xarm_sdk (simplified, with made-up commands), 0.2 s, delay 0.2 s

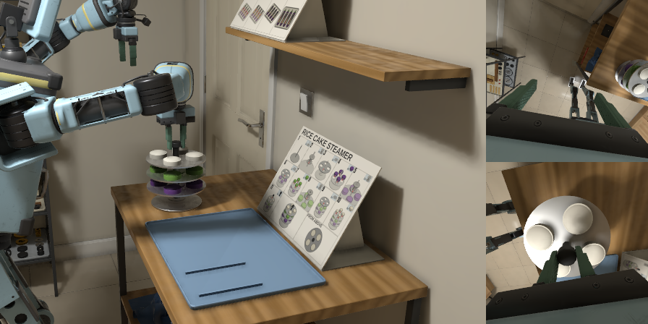R 495 -105 198, 0 0 -100, 100 -4 0, 32. L 481 309 404, 0 0 -100, 0 -100 0, 110. Base. Camera -163 -1718 725, 46 83 -32, 88 -48 2
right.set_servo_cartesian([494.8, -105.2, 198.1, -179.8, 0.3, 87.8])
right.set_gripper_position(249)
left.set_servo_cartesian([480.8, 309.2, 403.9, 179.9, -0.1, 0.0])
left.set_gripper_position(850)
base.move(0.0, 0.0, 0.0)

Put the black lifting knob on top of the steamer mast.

right.set_servo_cartesian([494.0, -103.8, 198.1, -180.1, 0.0, 37.7])
right.set_gripper_position(203)
left.set_servo_cartesian([480.9, 309.5, 403.4, 179.9, -0.1, 0.0])
base.move(0.0, -0.1, 0.0)
